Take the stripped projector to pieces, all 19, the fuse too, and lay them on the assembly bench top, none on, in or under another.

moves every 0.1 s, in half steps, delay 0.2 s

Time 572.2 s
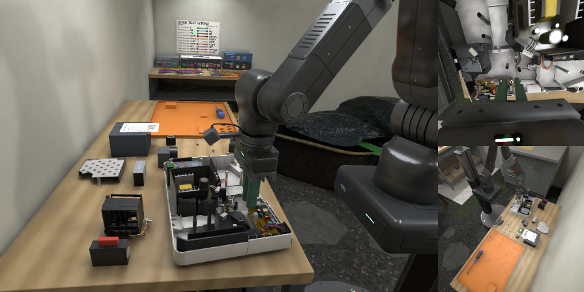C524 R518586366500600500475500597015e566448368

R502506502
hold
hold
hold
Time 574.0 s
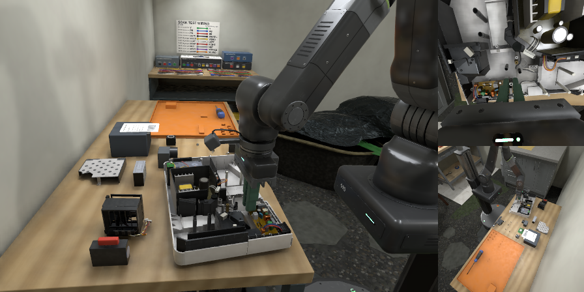C524 R519588366500600500475500597008e565449367

R502494502
R502492502
R502490502
R502488502
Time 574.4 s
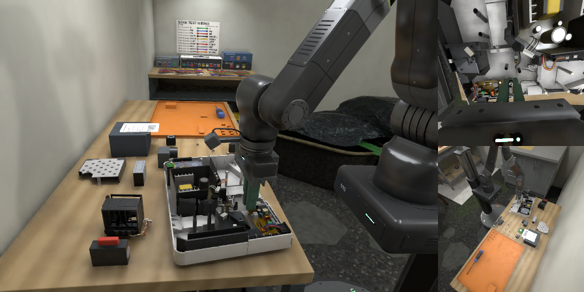C524 R519588366500600500475500597008e565449367

R502488502
R502492502
hold
hold
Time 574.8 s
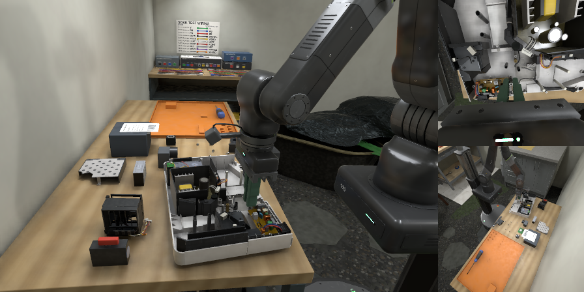C524 R519586366500600500475500597008e567448368

R502480500
R502458500
R497442508
R490438521
R482454548498502504500
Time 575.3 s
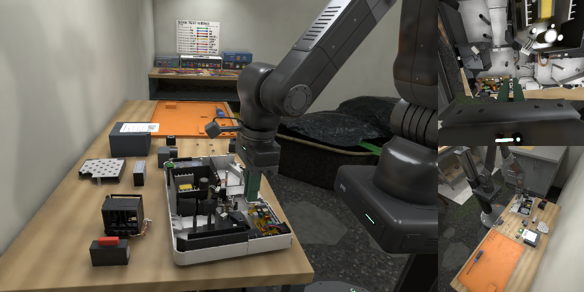C524 R519581366500600500475500597008e571445370

R474476572499504508500
R466490585499506512500
R464494585499506514500
R464496585497506514500
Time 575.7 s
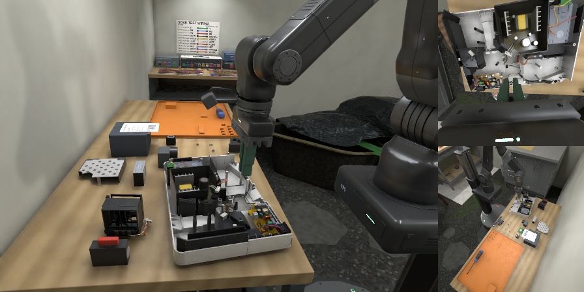C524 R516572374497600499476500597008e576442377

R466498585497506516500
R467498587499506516500
R465496589499506516500
R463500587499508516500
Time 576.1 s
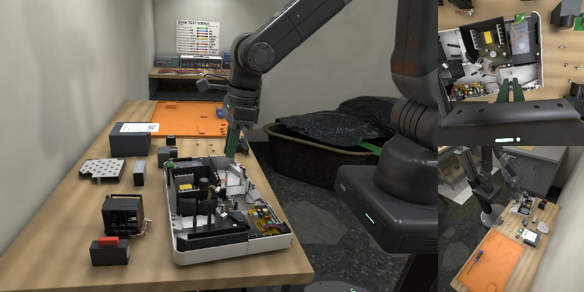C524 R507571395486599497481500598008e574442385

R464504585499508516500
R466510583499506514500
R464514583499506514500
R462522581499506516500
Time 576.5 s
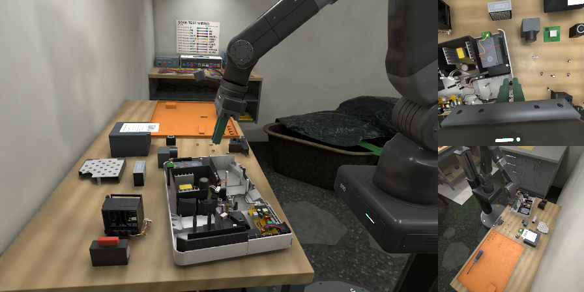C524 R498571414474597497486500599008e570444394

R462528579499508516500
R462534573499506514500
R461538565499506512500
R470540550499504508500
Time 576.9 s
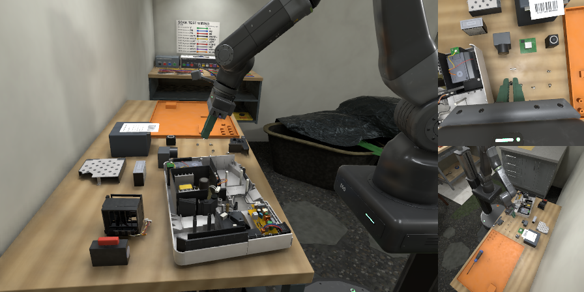C524 R490576432464593497491500600008e562449404

R481542536
R490542521
R497540508
R500532502
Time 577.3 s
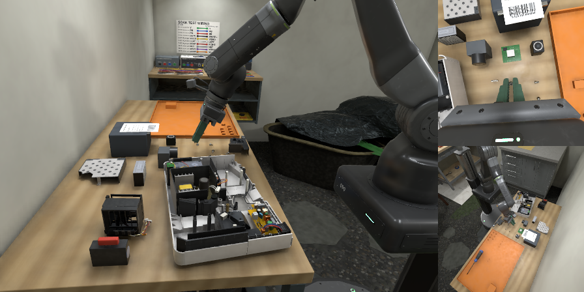C524 R483584443458591497494501600008e553457413

R502522500
R504510500
hold
R502500498
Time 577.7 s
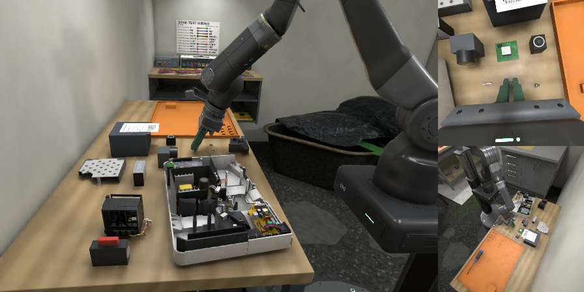C524 R482592445458591497493500600008e548462415

hold
R502498498
hold
R502496498
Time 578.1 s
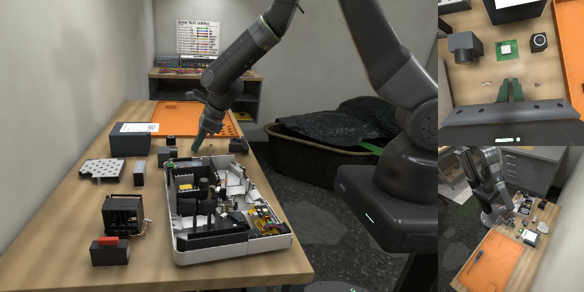C524 R482593445458591497494500600008e548462415

R502496496
hold
hold
hold
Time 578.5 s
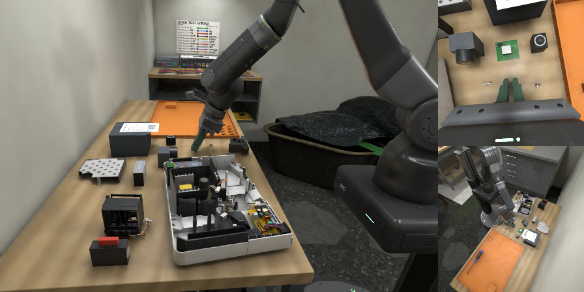C524 R482593445458591497494500600008e548462415

R502502500
R504504500
R504504500
R504504500
hold
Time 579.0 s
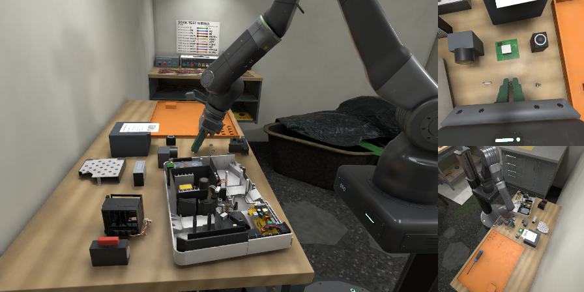C524 R482594445458591497494500600008e548462415

hold
hold
R502504498500500500505
hold
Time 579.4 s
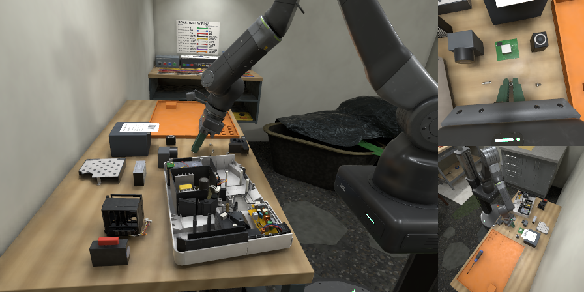C524 R482594445458591497494500600008e548462415

hold
hold
hold
hold
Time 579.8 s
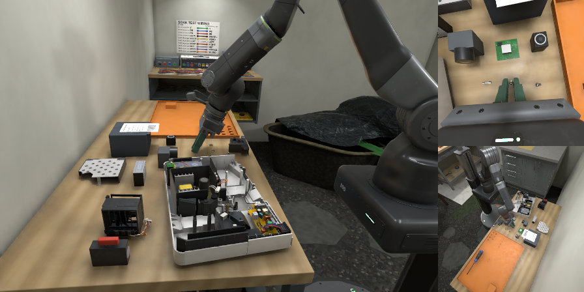C524 R482594445457590497493500600012e548462415

hold
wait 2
R506480500
R510460499
R514442497
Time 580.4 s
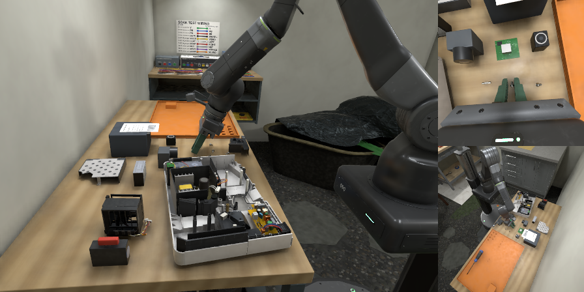C524 R482594445458591497494500600013e548463416

R515432491500504498500
R518432477498516494500
R523440462495526492500
R528456448493530492500
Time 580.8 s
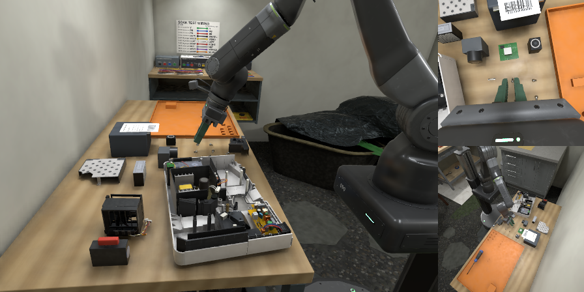C524 R484583444458591497495501600013e555456412

R531470437493532490503
R531480433493534490500
R531484431493534490505
R533486429493532490500
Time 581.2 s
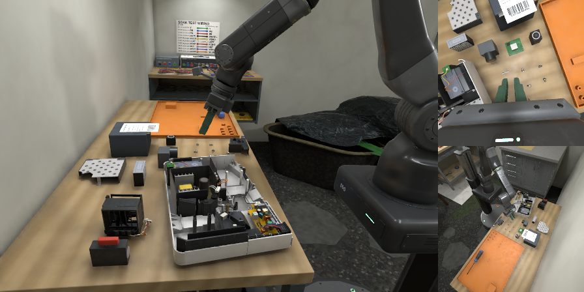C524 R490573434464593502517505598013e564448403

R532486427493532490507
R532484427493534492500
R535484429493534490500
R537486429491532491500
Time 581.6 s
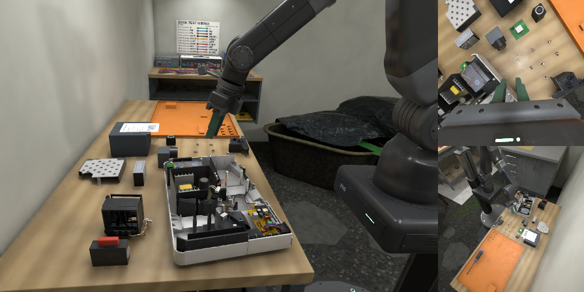C524 R497570418472596505541507591020e570444393

R537490429491532491504
R539496429493532490500
R537500429493532490500
R535504431491532491500
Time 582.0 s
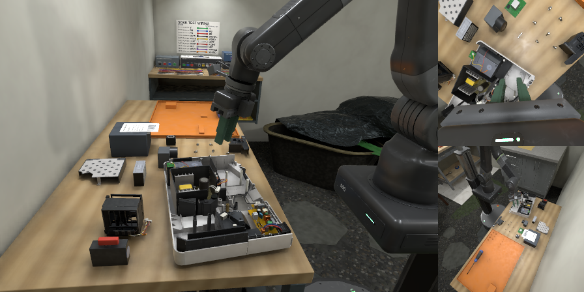C524 R504567403480598507563508577024e576441386

R531506431491532491500
R531508431493534490500
R533510429493534490500
R532512427491532491500
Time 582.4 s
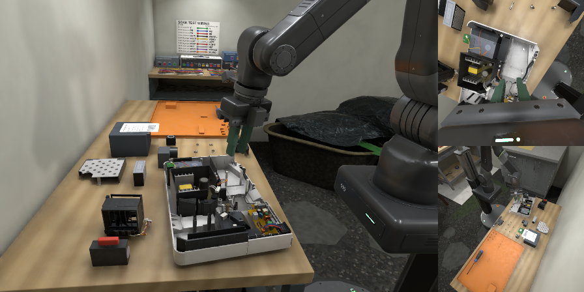C524 R512568388488599506580506559024e579440381

R532512427491532491500
R535510429493530492500
R537512431493526492500
R535516435
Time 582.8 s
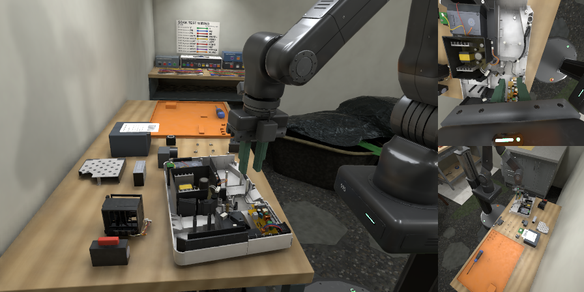C524 R519571372497600503593502537024e580441375

R529522440498504498500
R521532458
R513542481
R506538494498500500500
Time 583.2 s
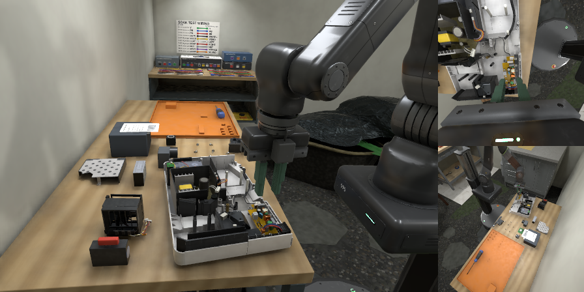C524 R526574357500600501597500525024e580441368

R502528498
R502514500
R502504502
hold
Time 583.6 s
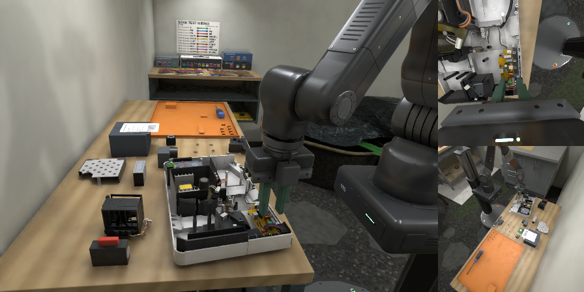C524 R528582354500600500597500525024e575445363

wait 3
R500500502
R500500504
hold
hold
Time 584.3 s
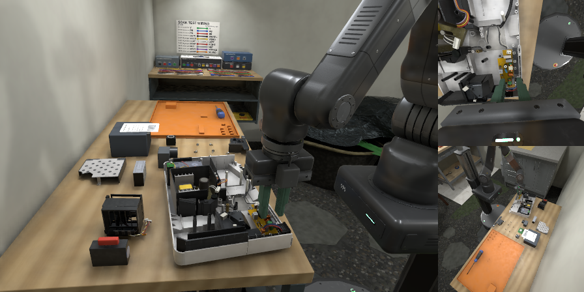C524 R528583354500600500597500525024e574445363

hold
R502506500
R502514500
R502514500
R500510500
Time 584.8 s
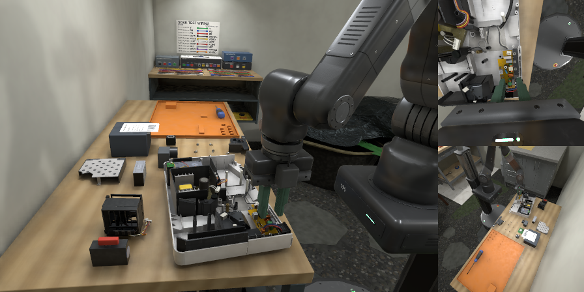C524 R527583355500600500597500525024e574445363

R500508500
R500506500
hold
hold
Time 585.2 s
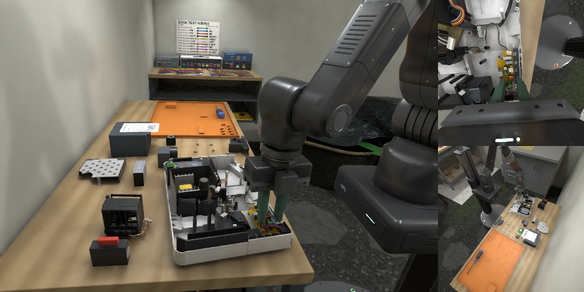C524 R527586354500600500597500525024e572447362

hold
R500500502500500500494
hold
hold
hold
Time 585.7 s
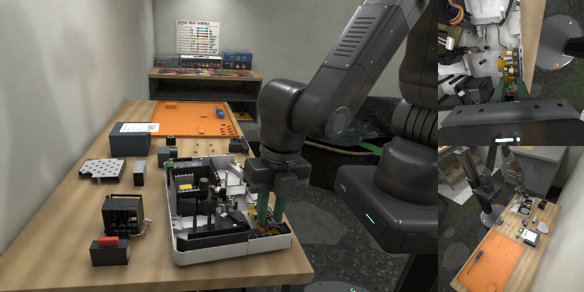C524 R527587354500600500597500525024e571447361

R502498500500500500494
hold
R500498500500500502495
hold
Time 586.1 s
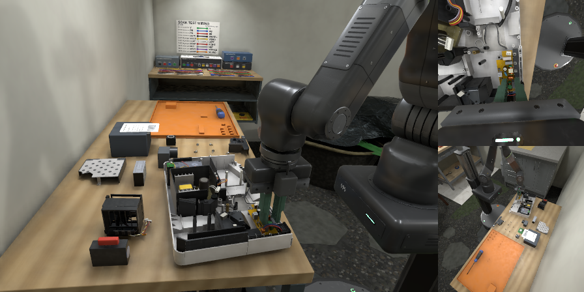C524 R528587354501600500597499525015e571447361

R500498500498500500495
R500498500498500500504
hold
hold
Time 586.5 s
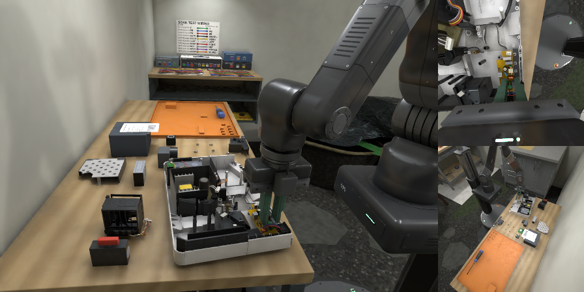C524 R528587354500600500597500525015e571447361

R500496500
R500492500
R500490500
R502490500
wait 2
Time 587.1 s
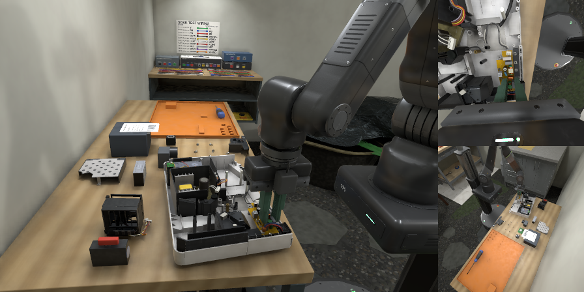C524 R527586354500600500597500525015e572447362

hold
R502498502
hold
R504502502
